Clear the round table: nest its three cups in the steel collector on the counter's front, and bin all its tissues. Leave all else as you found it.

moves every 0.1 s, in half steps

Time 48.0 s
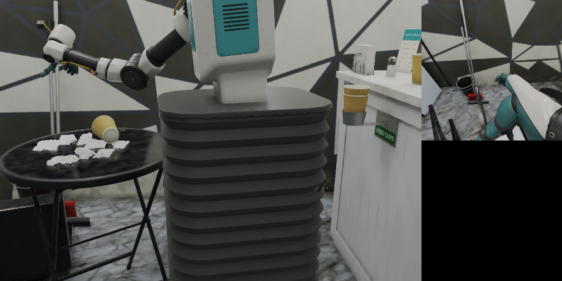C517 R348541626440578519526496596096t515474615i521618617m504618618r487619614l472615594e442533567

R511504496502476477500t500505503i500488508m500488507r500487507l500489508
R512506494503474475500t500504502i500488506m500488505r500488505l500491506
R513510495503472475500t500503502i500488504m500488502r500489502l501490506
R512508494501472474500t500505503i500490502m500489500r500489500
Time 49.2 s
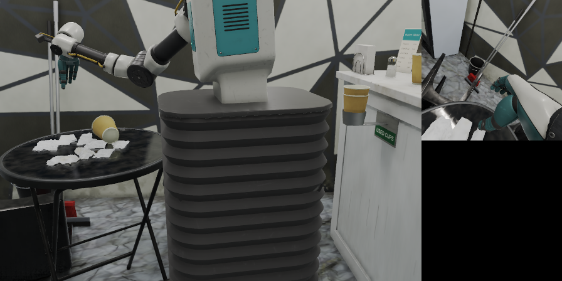C517 R356550622485599500461494592078t515500625i521592626m504594625r488595622l473596607e446532574

R516510490502470477500t500499499i500502500m500501500
R516510490502470479500
R518512491501470480500
R518512491501470480500
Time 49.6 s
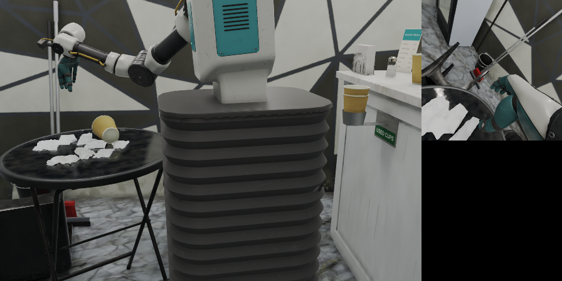C517 R360554621501600500441501581079t515500624i521594626m504594625r488595622l473596607e447531575

R516510490502470481500
R516510490502468481500
R519512489501468480500
R519512489500468482500
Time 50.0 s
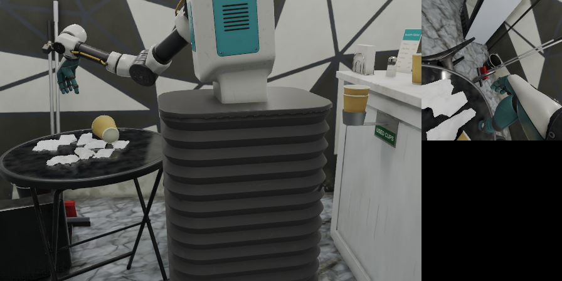C517 R364557619516599503424510565080t515499624i521594626m504595625r488595622l473596607e447531576

R517512488500468482500
R519512489500468482500
R519514489500466482500
R519512489500466482500
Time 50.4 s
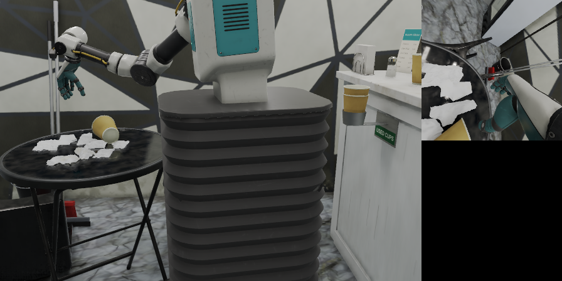C517 R368561617528596508413521544080t515499624i521594626m504595625r488595622l473596607e448531577

R519512489499468484500
R519512489499468484500
R519512489501466485500
R517512488499466484500
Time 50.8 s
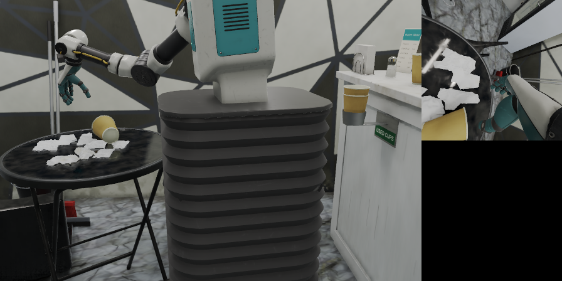C517 R371564616536592516408532522080t515499624i521594626m504595625r488595622l473596607e449531577

R519514489498466486500
R519512489498466486500
R520512490498466486500
R519512489498468486500
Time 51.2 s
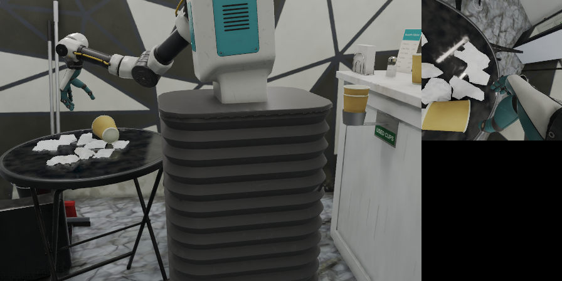C517 R375568614541588525410543498080t515499624i521594626m504595625r488595622l473596607e449532577

R519514489498466486500
R520514487498466486500
R519514489495466487500
R520512490495466487500
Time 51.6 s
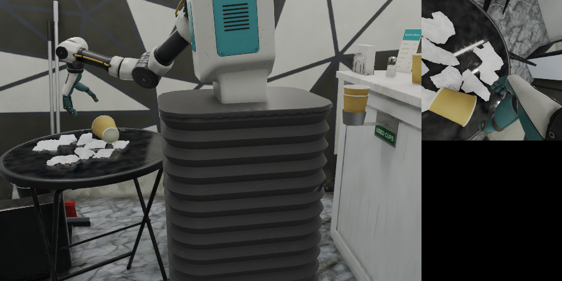C517 R379571612543584534418552475080t515499624i521594626m504595625r488595622l473596607e449533576

R521512488495466487500
R521514488495466487500
R521512488495466487500
R521512488495466487500
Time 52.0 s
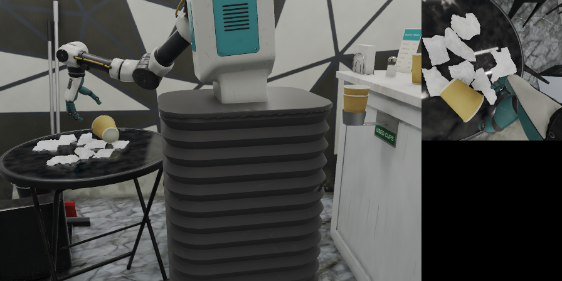C517 R383575610541581542433558453080t515499624i521594626m504595625r488595622l473596607e450534575

R523512489495468487500
R525514490494468486500
R523512489494468486500
R522510491493470488500
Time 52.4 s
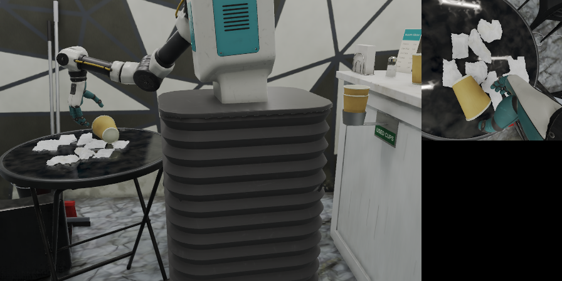C517 R387578609538579548453562437080t515499624i521594626m504595625r488595622l473596607e450536574

R517506493495478491500
R513502495496486494500
R507500495
hold
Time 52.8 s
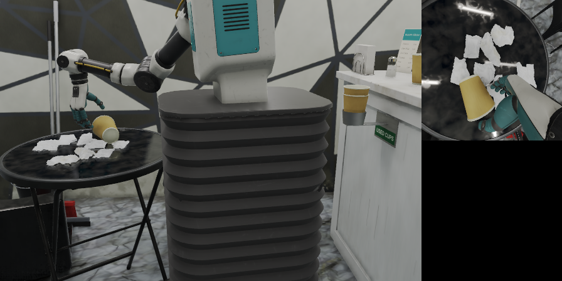C517 R389580608536578551464562430080t515499624i521594626m504595625r488595622l473596607e451536574

hold
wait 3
R502496496
hold
hold
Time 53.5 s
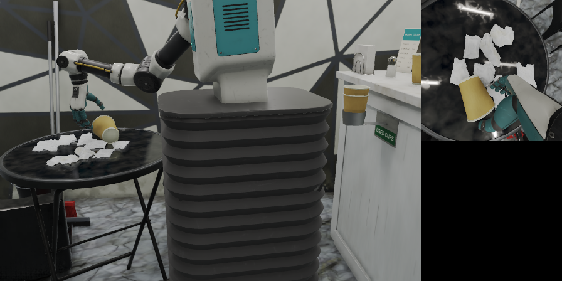C517 R389580608536578550464562430080t515499624i521594626m504595625r488595622l473596607e451536574

hold
R508496502
R514494507501500498500
R522492510
R527490513
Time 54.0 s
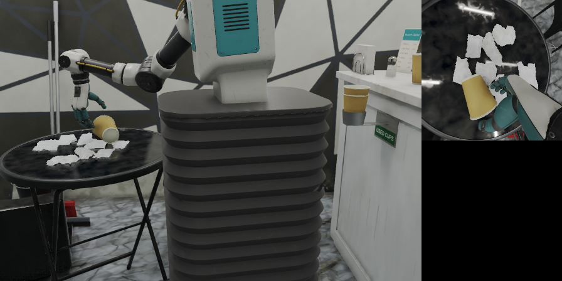C517 R391580609537578551465562430080t515499624i521594626m504595625r488595622l473596607e453536576

R531488515502500501500
R531486515
R531484515
R531482515
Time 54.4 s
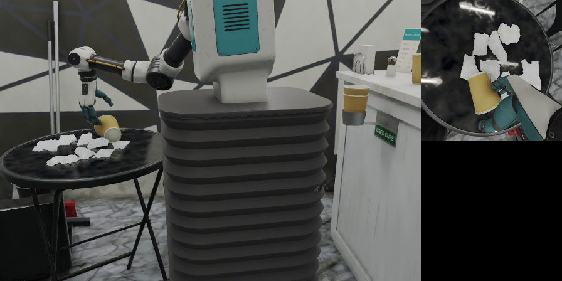C517 R397578613536578551465563430080t515499624i521594626m504595625r488595622l473596607e460535583

R529484514
R525486512
R520490510
R513492504
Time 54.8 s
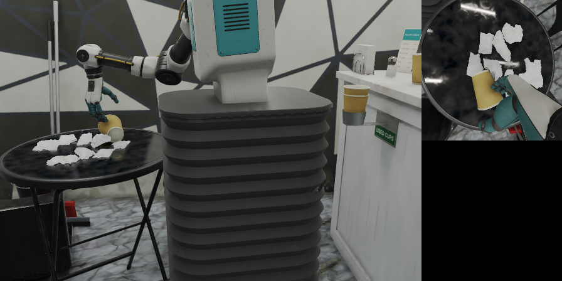C517 R402575615537578551465563431080t515499624i521594626m504595625r488595622l473596607e466532589

R504494495
R494496488
R489502472
R490508457
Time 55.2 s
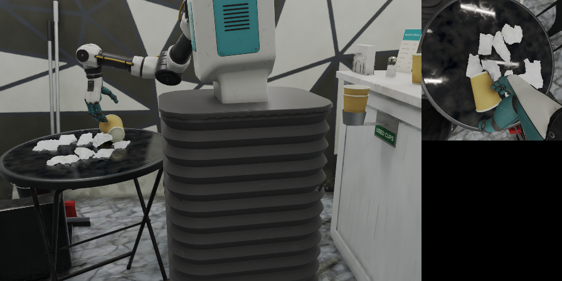C517 R401576613537578551465562430080t515499624i521594626m504595625r488595622l473596607e465533588

R494514448
R500518445
R504516455
R504510469
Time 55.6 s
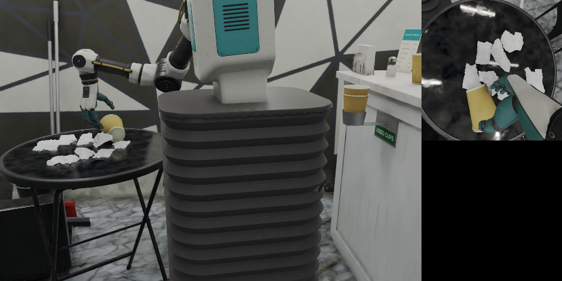C517 R401580603537578551465563430080t515499624i521594626m504595625r488595622l473596607e465539583

R503504484
hold
hold
hold
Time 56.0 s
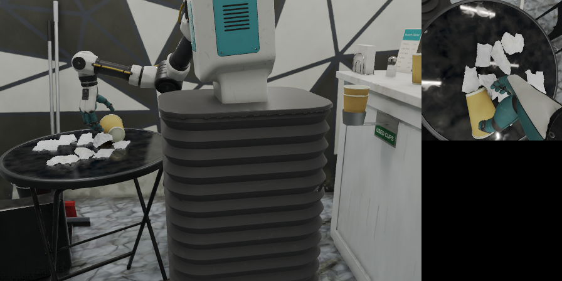C517 R401581601537578551465563430080t515499624i521594626m504595625r488595622l473596607e466540582

R503508499
R503522499
R503534499500498500500
R504538502
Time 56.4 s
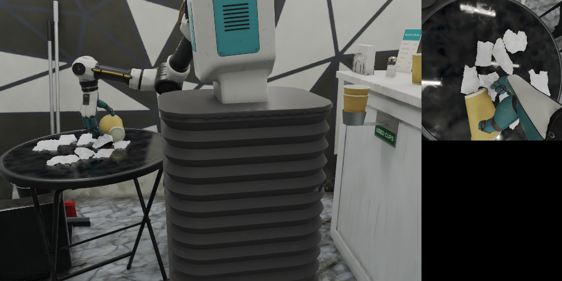C517 R401587601536578551465562430080t515499624i521594626m504595625r488595622l473596607e466542580

R504530500
R503518499t500495500i500505500m500505500r500504500l500504498
R499514497509500495500
R500514496516502490500
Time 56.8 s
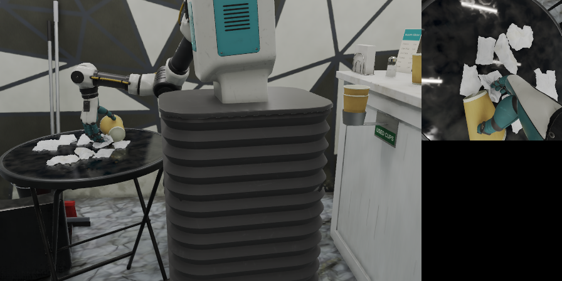C517 R401592601539575554467566433091t515493624i521599626m504599625r487599622l473598606e465544577

R501508494512502493500t500500501
Rr500501500
hold
Rt500503501m499501500
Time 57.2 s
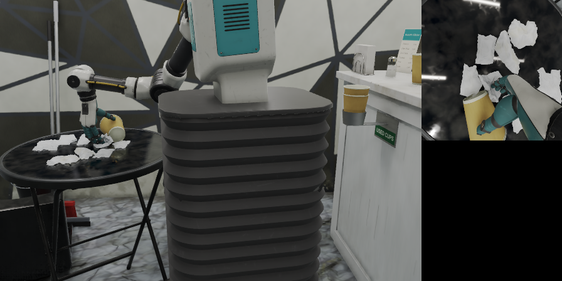C517 R401592601540572557468569436091t515492624i521598626m504598625r487599622l473598605e463546573

Rm499499500r500499500l499500500
R498500504503508499500t500504501i500499500m500499500r500494500l500496502
R496502509504524495500t500508502i500498500m500498500
R492502512506534492500l500498501
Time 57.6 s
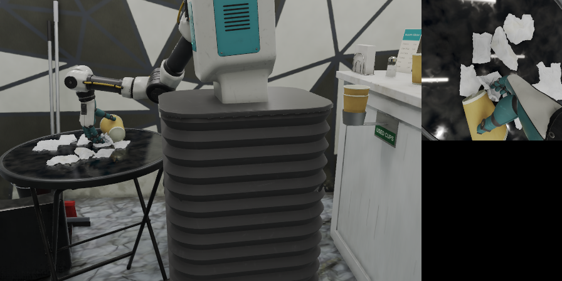C517 R400592602548569553462572441087t515494625i521595626m504596625r487594622l473595607e460546571

R492502512506536492500i500499500
R492502512504538495500t500507501m500500501r500499500
R494502513504538497500m500501500l500499500
R494500513504540497500i499500500m500501500r500499500
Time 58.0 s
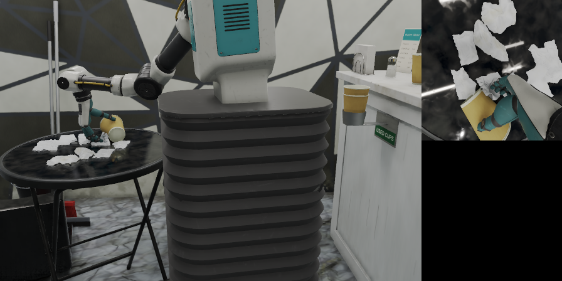C517 R399592604564565540451575456081t515497625i521593626m504593626r488593622l473593608e451541568

R495500511502538496500t500506501r500498500l500499500
R497500512501538498500i499500500m500501500
R496500513502540501500t500505500i500500499l500499501
R498500514501540503500
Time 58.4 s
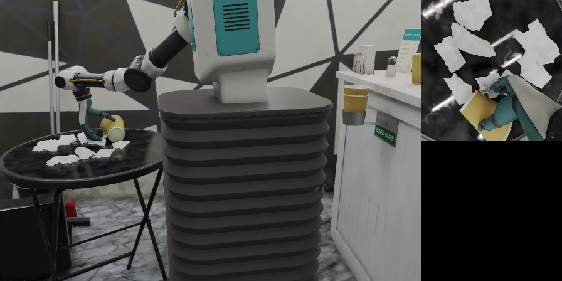C517 R397593606574564520442576472078t515498625i520592626m505591625r488591622l472593608e444535568

R498498514500540504500t500506500m499501500r500499500
R498498514499538506500t500499499i501504500m499506500r500506500l500505498
R498498514501538507500m499507500r500505500l500505498
R498498514500538509500t500496500i500507500m499510500r500507500l500505498
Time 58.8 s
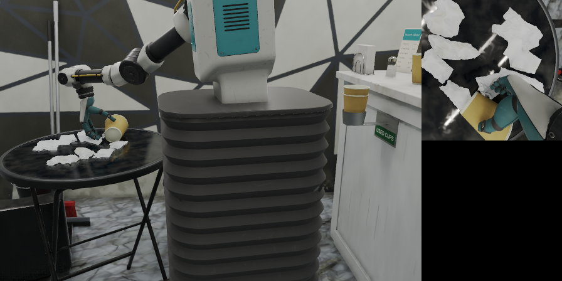C517 R396593609575567500434574489081t515497624i521593626m504593625r488595622l472597606e441529570

R499498515501538512500t500499500i500505499m499508500r500503500l500501500
R498498517503538512500t500495500i500511498m499513499r500507500l500504498
R501498516504536511500t500498500l500502499
R502500514504534511500t500496499i500512497m499516498r500509499l500505498
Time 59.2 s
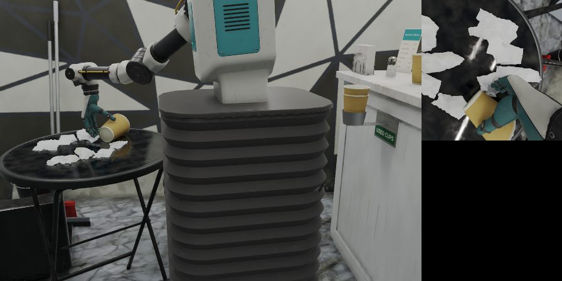C517 R395592612566573483427568508093t515492624i521600626m504600625r488601622l472600605e445529575

R503502512506530512500t500499500i499509498m499512499l500502499
R502502510504526511500t500496499i499512496m499516498r499509499l500504498
R502504510505522509500t501500500i499505498m499512498r499506499l500501500
R504506511504520506500t501495498i500509496m499518496r499510497l500504498
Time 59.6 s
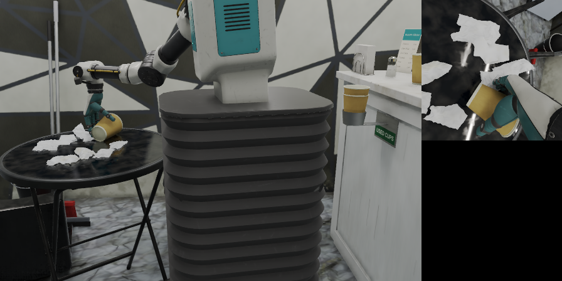C517 R394592614557579476424561522096t515490624i521609623m504605625r488608621l472603603e453532580

R505506509504520506500t500496498i500504498m499514497r499505498
R505506507504518506500t500493497m499520494r499511495l500504497
R504508506502514505500t500496498i500497501m499517494r499506497
R505508504503514504500t500494497i500501499m498522491r500504497l499506495
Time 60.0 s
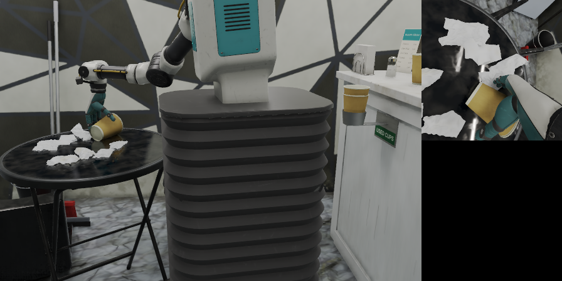C517 R393592616548583472424555535096t515483621i521612621m505611622r487618617l473604602e459533584

R505508504503514504500t500497498i500499500m498518493r501496501l500502499
R505508504501512503500t500494497i500505497m498521490r501500498l500507495
R505508504501510503500t500496498i500502499m498515493r500498500l499506496
R505508504502510501500t501494497i500506496m498516490r500505496l500506496
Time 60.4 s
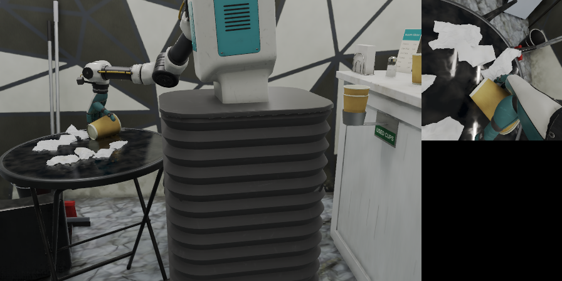C517 R393593617541587472424550542096t515478618i521615619m504625615r487616616l472611598e463534586

R503508504502510501500l500504496
R504508502500508500500t499498498m498507495l500504496
Rm499504498
R505496498t499500499m499501499l499503497
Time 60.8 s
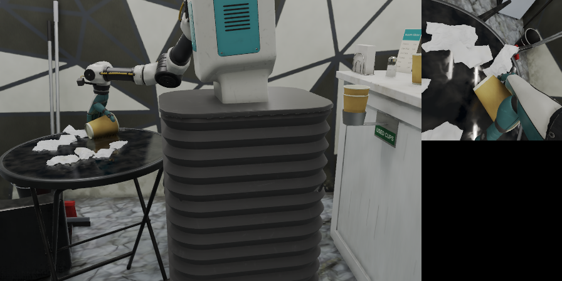C517 R392594618538588472425548546096t515475615i521619616m503633609r487620613l473612596e465535587

R506486496i500498501m500497502r500499501l499500500
R505468498495498496500t500505503i500493504m501484511r500495503l499496503
R503450499496494498500t500509506m501483511r500495503
R503444499496486500500i500495503m501484510r500495503
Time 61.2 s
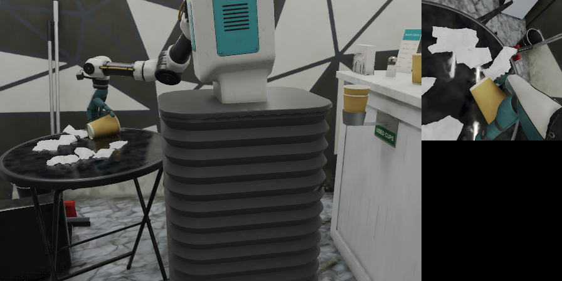C517 R392587618541587471425550543096t515480619i521613620m504618619r488616616l473606601e466532589

R504450502491476500500i500496503m500492504r500496503
R503460504488470503500t500497498m500494503r500497503
R505472504485468504500t500501500i500498501r500497502l499504498
R507480503484466506500
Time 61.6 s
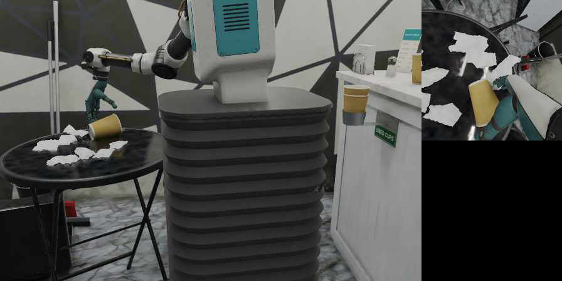C517 R393581620546585472417551520096t515482620i521609622m504611623r488612619l472608600e463527591

R508484502485466508500l499502498
R508482502486468511500l500499500
R509480504485468513500l500499500
R509480504485468513500
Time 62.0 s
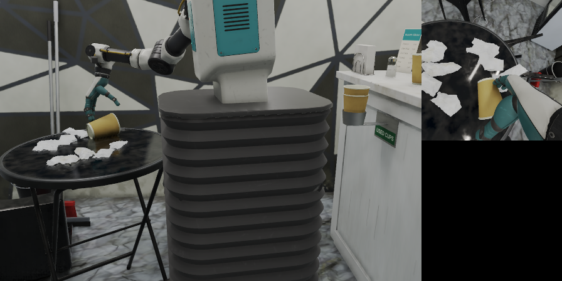C517 R394578621545585474411545492096t515484621i521610622m504610623r488611619l472608599e460523592

R510478503487468514500
R513478500487468514500l500500501
R515480501489470514500
R514486498489476513500
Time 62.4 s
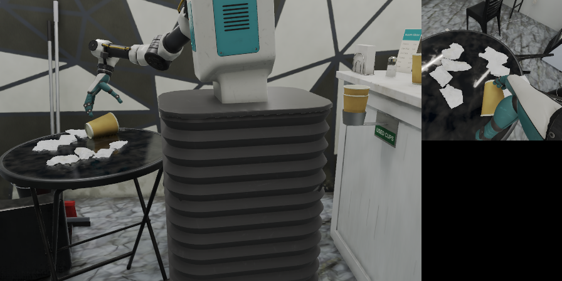C517 R396574622542587476411534469096t515484621i521610622m504610623r488611619l472608600e458520592

R512490497491484509500
R509492495496492505500l500500499
hold
hold
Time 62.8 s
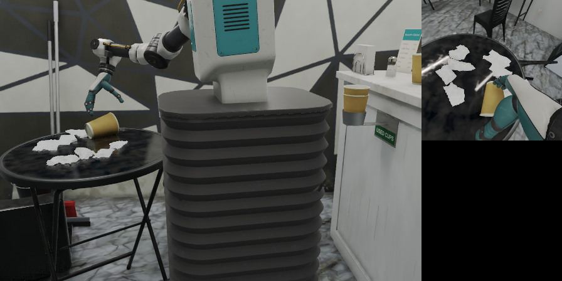C517 R397574622541588476412530462096t515484621i521610622m504610623r488611619l472606601e457518593

R504496495500500500500l500502499
Rl500502499
Rl499503498
Ri501500500r500499500
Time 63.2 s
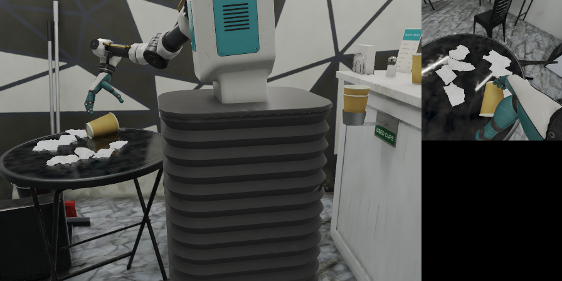C517 R396574622541588476413531462096t515484621i521610622m504610623r488611619l472607600e457518593

Rt500501501i501499501m501499501r500484502l499499501
Rt500502502i502497502m502498501r500453495l502471507
Rt500504502i502496502m502497502r502435467l506439492
Rm501497501r502451448l507438464
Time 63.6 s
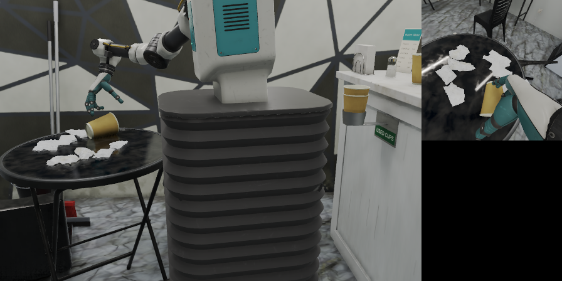C517 R396574622541588476413531462096t515487623i523606624m506608625r488549600l475558602e457518593

Rr502479459l505467455
Rl501492471
Rl500500491
Rr500500498l501500498
Rr500500498l501500498
Rr500500498
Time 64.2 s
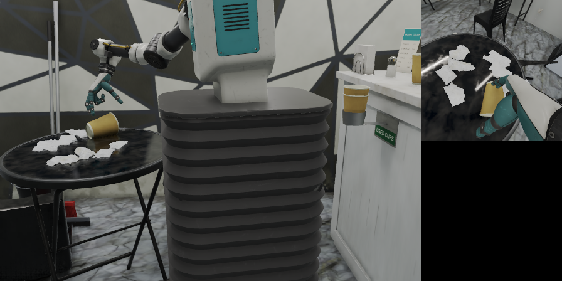C517 R397574622541588476413531462096t515488623i523606624m506607625r490540569l479539562e457518593

Rr500500498l500500498
Rr500500498
hold
Rl500500499
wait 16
R500492500502504501500
R494488504505510503500
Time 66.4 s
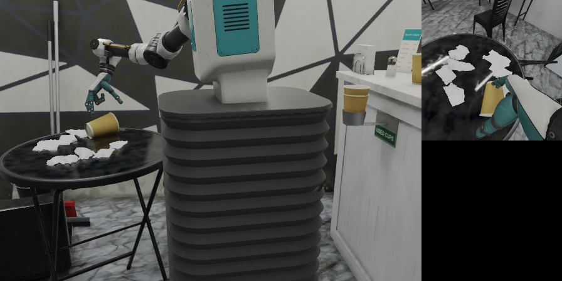C517 R396574622541588476412531463096t515488623i523606624m506607625r490540567l479539560e457518593

R487484509508520502500
R481482515511526501500
R478482518513530502500
R481488517513534500500
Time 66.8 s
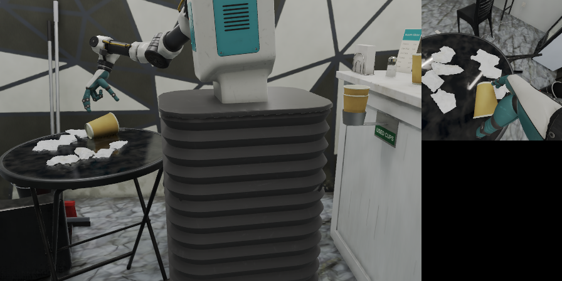C517 R391571626536590475407532482096t515488623i523606624m506607625r490540567l479539560e458518593

R489496517514534498500
R496502513513534495500
R499504511512534494500
R502506510510534494500
